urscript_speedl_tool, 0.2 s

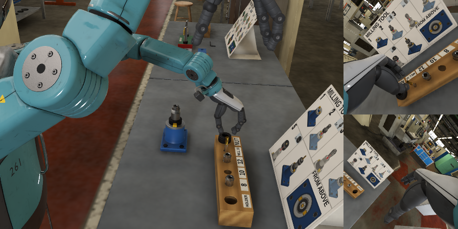R 104 161 559, 0 100 0, 100 0 2, 96, tips 15 -12 123, 21 106 124, 4 106 125. L 191 556 942, 0 100 0, -100 0 -2, 25, tips 15 -27 125, 21 -66 126, 4 -67 125. Base. Camera 691, 1 48 88, 100 -3 0

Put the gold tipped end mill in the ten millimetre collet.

speedl(in_tool([0.000, 0.000, 0.000, 0.00, 0.00, 0.00]), a=5) # right
rq_move(0) # right
set_thumb([0.000, 0.000, 0.000]) # right
set_index([0.000, 0.000, 0.000]) # right
set_middle([0.000, 0.000, 0.000]) # right
speedl(in_tool([0.001, 0.000, 0.018, 0.00, 0.00, 0.00]), a=5) # left
rq_move(188) # left
set_thumb([0.000, 0.000, 0.000]) # left
set_index([0.000, 0.000, 0.000]) # left
set_middle([0.000, 0.006, 0.000]) # left
set_base([0.000, 0.000, 0.00])
